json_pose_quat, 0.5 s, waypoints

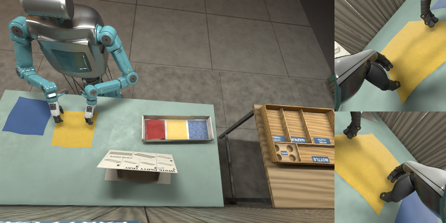R 438 -80 832, 2 0 -100, 99 11 2, 46, tips 15 16 124, 21 77 125, 4 77 125. L 439 120 831, 2 0 -100, -99 10 -2, 46, tips 15 -16 125, 21 -77 125, 5 -77 126. Base. Camera 936 499 2076, -42 11 -90, -1 99 13
{"right": {"position": [0.438, -0.080, 0.832], "rotation": [0.007, 0.668, 0.744, 0.006], "gripper": 0.046, "thumb": [0.015, 0.016, 0.124], "index": [0.021, 0.077, 0.125], "middle": [0.004, 0.077, 0.125]}, "left": {"position": [0.439, 0.120, 0.831], "rotation": [0.006, -0.670, 0.742, -0.007], "gripper": 0.046, "thumb": [0.015, -0.016, 0.125], "index": [0.021, -0.077, 0.125], "middle": [0.005, -0.077, 0.126]}, "base": [0.000, 0.000, 0.000]}

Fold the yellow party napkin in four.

{"right": {"position": [0.495, -0.080, 0.831], "thumb": [0.016, 0.016, 0.124]}, "left": {"position": [0.495, 0.120, 0.830], "rotation": [0.005, -0.670, 0.742, -0.007], "gripper": 0.045}}
